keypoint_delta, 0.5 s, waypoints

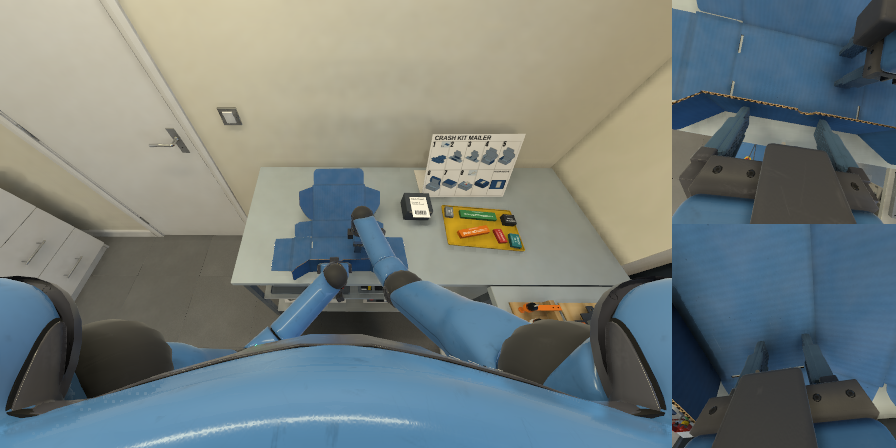R 93 889 451, 0 100 0, -2 0 100, 49. L -6 840 328, -2 88 48, 100 0 3, 94. Base. Head 0 58. Camera 904, 0 85 53, 100 0 0

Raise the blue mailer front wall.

R501509499500500494500501503 L501510452499483526499483526 B500500500
